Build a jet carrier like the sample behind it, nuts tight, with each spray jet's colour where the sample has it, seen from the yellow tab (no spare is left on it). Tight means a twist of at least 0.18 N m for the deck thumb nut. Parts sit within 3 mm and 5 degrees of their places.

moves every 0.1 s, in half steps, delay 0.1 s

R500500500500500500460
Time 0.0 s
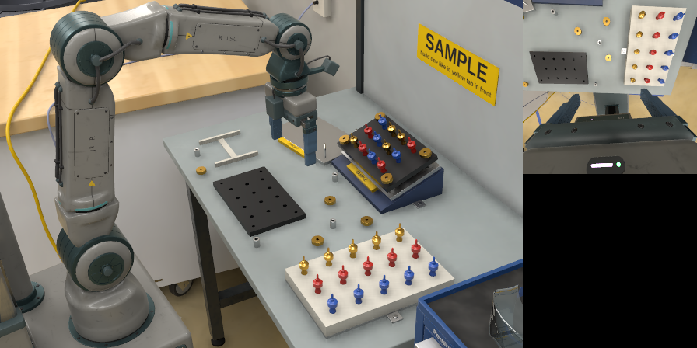C533 R501677546501600500550500414110e423600507

R507506508500500500460
R522516521500500500460
R539540538500500500462
R553570550
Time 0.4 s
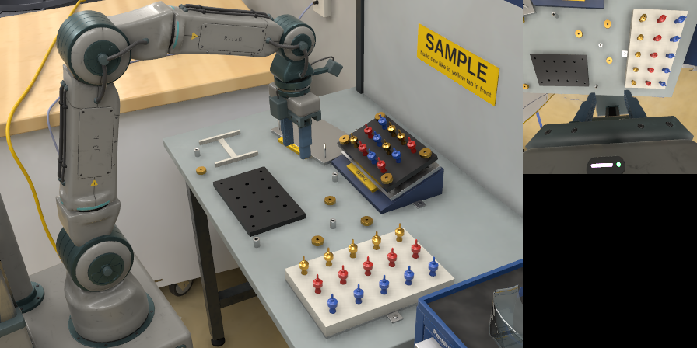C533 R504679549501600500550500414036e425601509

R557598555
R557612555
R550620549
R541624542500498500500
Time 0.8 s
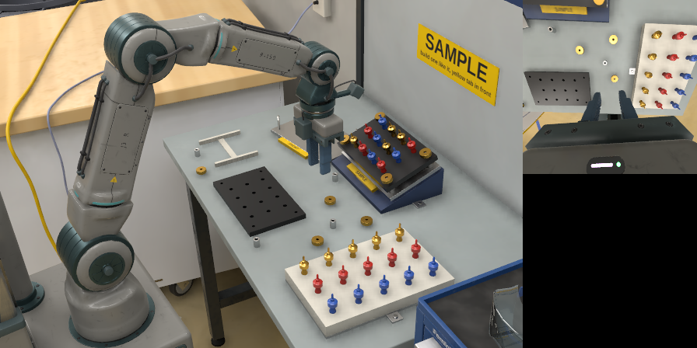C533 R515700560500600500550500414032e441607519

R532626532
R522626523
R513608512
R506578504
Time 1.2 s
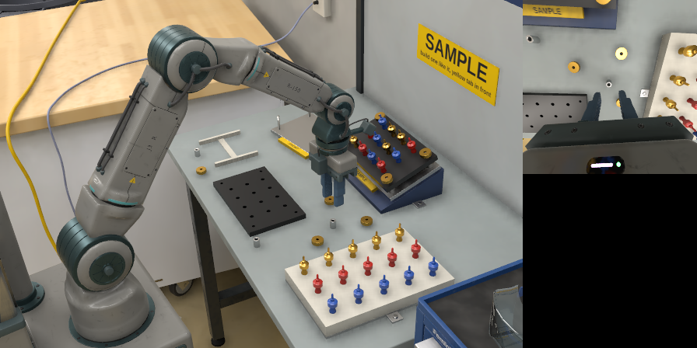C533 R520723566500600499551500414032e456617529

R503544501502500499500
hold
hold
hold
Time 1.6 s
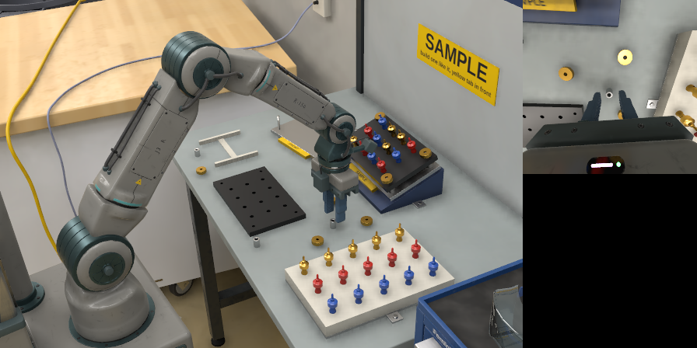C533 R521734566500600500551500414032e461621531

R498502501
R496512500
R493524499
R495530498
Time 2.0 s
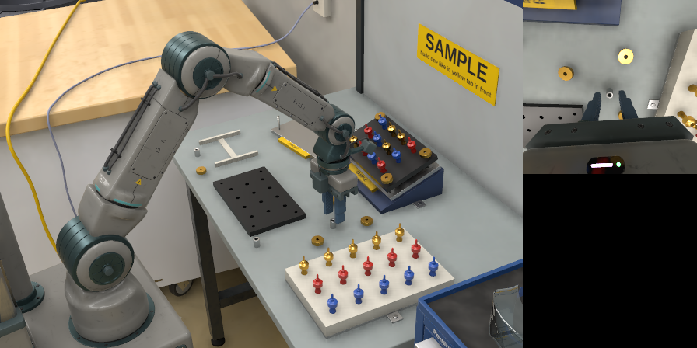C533 R520735566500600500551500414032e461621532

R498528501
R500518500
hold
hold
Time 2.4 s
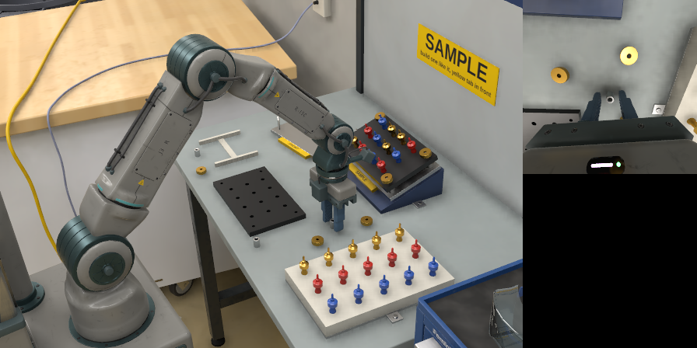C533 R520740566500600500551500414032e462623533

R500500500500500500468
R500500500
hold
hold
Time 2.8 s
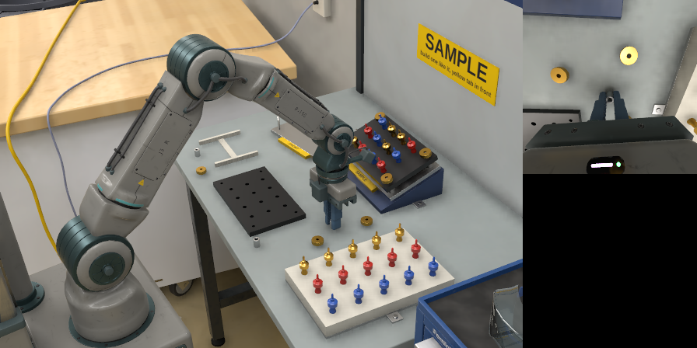C533 R520740566500600500551500414012e463623533

hold
hold
R500480504500502500500
R501458513500506500500
R501440545500510500500
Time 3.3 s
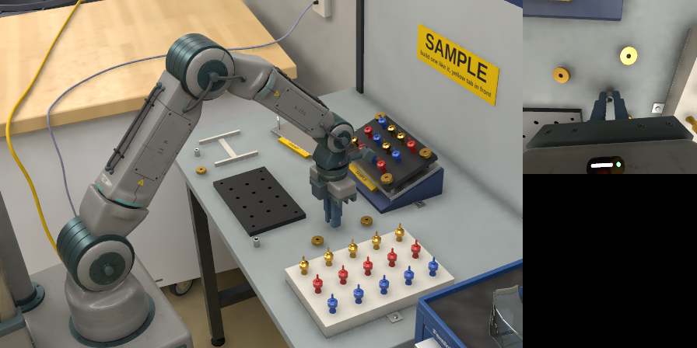C533 R520738567500600500550500414013e462623533

R502438579500516500500
R503446609500520500500
R501456620500520500500
R502468627500520500500
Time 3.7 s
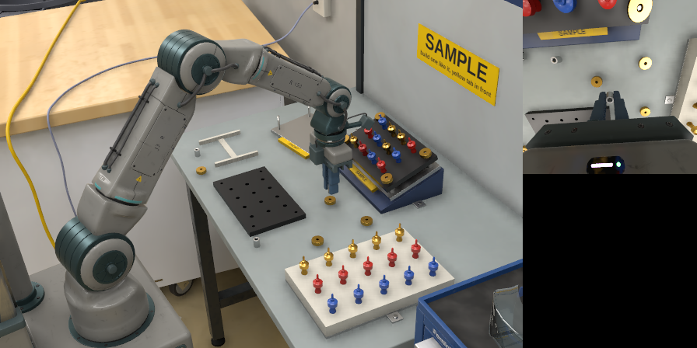C533 R520727581500600500541500409013e458623538

R502474628500520500500
R505482630500522500500
R505486630500520500500
R503492626502520499500
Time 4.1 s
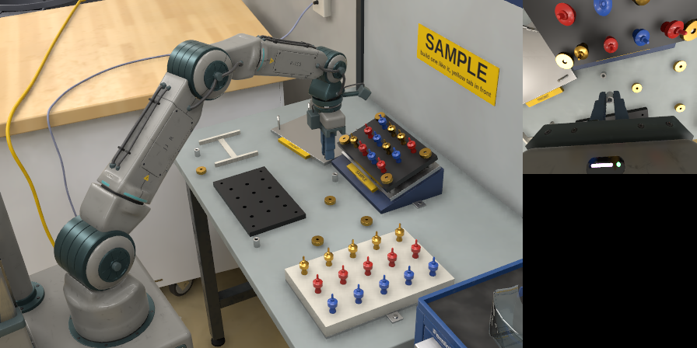C533 R521721611499600499525500403013e459633552

R503498615502518499500
R503506587502514499500
R502512558500510500500
R502508527
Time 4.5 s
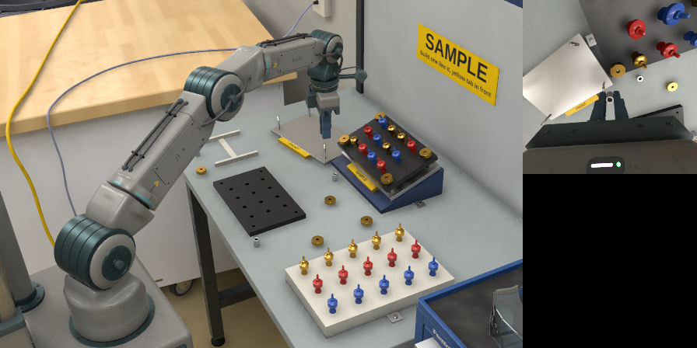C533 R521721632499600500514500401013e463653566

hold
hold
hold
hold
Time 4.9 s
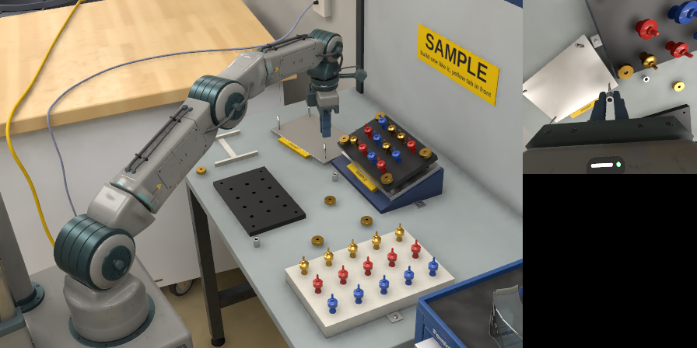C533 R521722634499600500512500401013e464659568

hold
R497514499
R496530502
R496536502
R498534501
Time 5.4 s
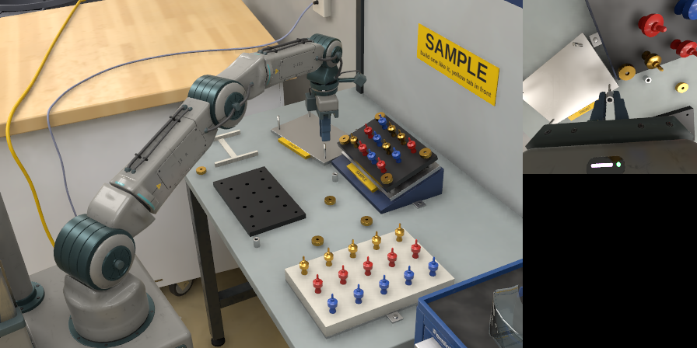C533 R521726635499600500512500401013e464659568

R500536500
R502544499
R502546499
R500540500
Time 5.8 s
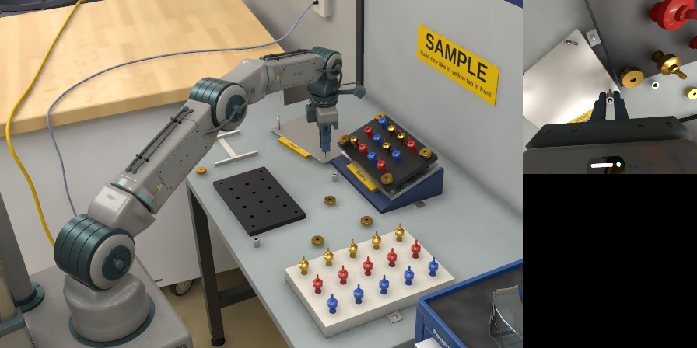C533 R521734634499600500513500401012e464660569

R500522500
R500508500
hold
hold
R500502500500500500518
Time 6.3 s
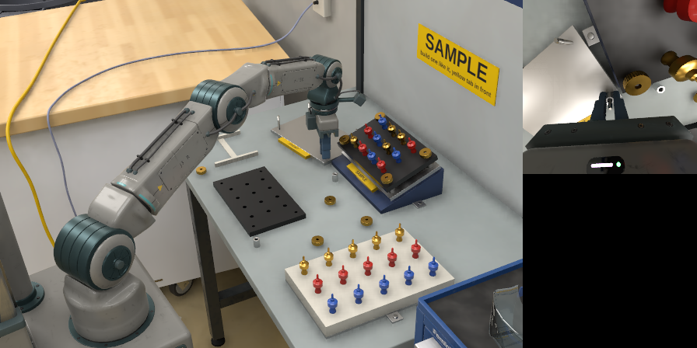C533 R521738635500600500513500401012e464662569

hold
hold
hold
hold
hold
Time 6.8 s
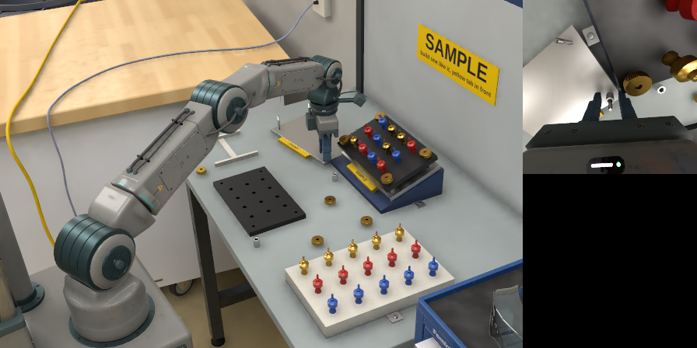C533 R521738635500600500513500401030e464662569

R500480500
R498456496
R495428483502506499500
R489416461500512500500
